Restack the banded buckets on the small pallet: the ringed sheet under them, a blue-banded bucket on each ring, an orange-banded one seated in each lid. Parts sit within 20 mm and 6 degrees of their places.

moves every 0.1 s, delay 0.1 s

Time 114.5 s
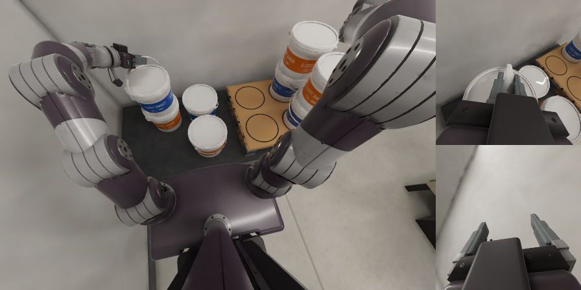C566 R600515379539439569536579549094e545533280 L415616403538558572589500453021e422557303

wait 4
L499500499
hold
hold
hold
L500491498
L501482498
L505475499501500500500
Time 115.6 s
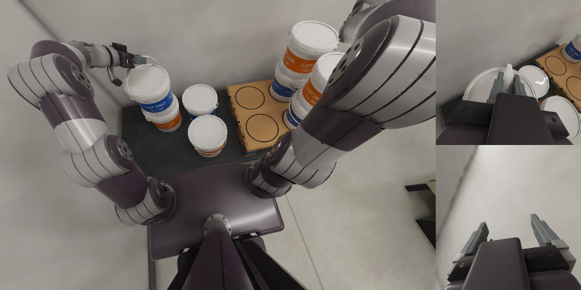C566 R600515379539439569536579549094e545533280 L415614402538558572589500454021e422557303

L511475498
L518479498
L524485498
L531490497
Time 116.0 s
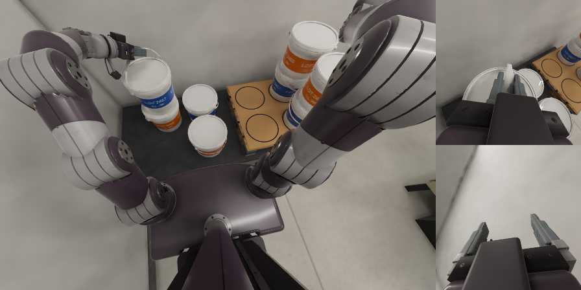C566 R600515379539439569536579549094e545533280 L421606402538558573589500454021e425553300

L535494496
L532497496
L526499497
L514499498
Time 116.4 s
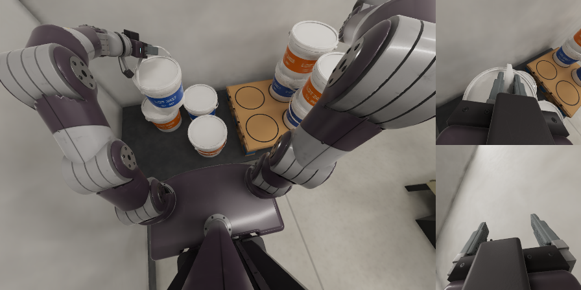C566 R600515379539439569536579549094e544533280 L434604401538557573589500454021e432549297

hold
hold
hold
hold
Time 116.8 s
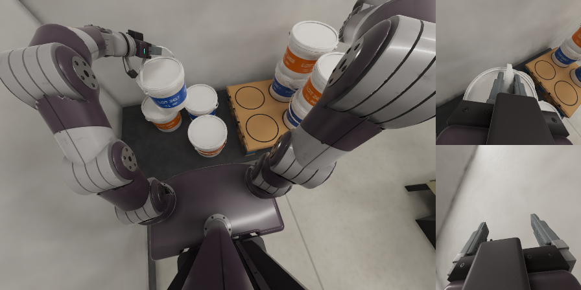C566 R600515379539439569536579549094e545533280 L436604401538557572589500454021e434548297

hold
hold
hold
hold
B501495500
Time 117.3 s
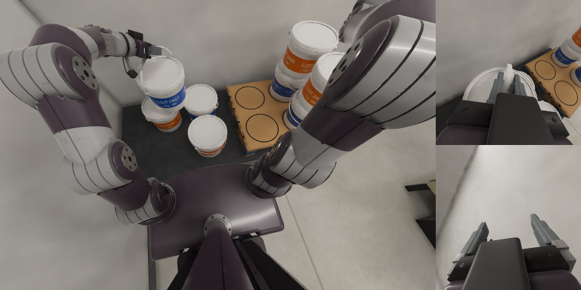C566 R600515379539439569536579549094e545533280 L436604401538557573589500454021e433548297

B502486500
B504476500
B505467500
B506458499
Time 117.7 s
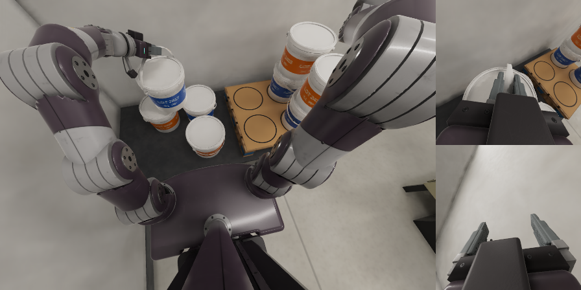C566 R600514379539439569536579549094e546533281 L437604401538557573589500453021e435548297

B507450499
B509443500
B510437500
B510434499
